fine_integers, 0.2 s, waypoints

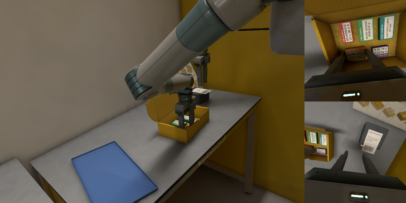R 641 -260 162, 0 0 -100, 23 -97 0, 59. L 510 36 19, 0 0 -100, 23 -97 0, 83. Base. Camera -135 725 584, 74 -56 -38, -64 -76 -12
64056,-25956,16230,31159,3664,33,5898,51029,3586,1928,-31164,-3601,56,8310,0,0,0

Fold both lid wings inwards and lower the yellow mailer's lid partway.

64896,-24684,17277,31299,8013,760,5372,51125,3595,7466,-31166,-3602,51,8310,-1,0,-3
